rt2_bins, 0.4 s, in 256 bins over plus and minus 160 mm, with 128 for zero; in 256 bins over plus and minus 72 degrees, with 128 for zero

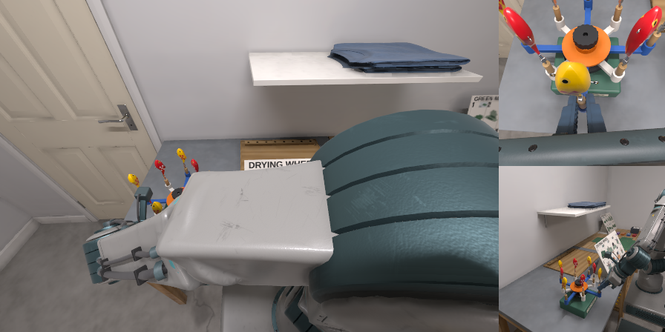R 260 361 157, 62 8 -78, 12 -99 0, 11. Base. Camera 5 146 616, 72 -4 -69, -5 -100 0

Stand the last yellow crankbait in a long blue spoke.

0 128 128 118 128 128 128 240 128 128 128
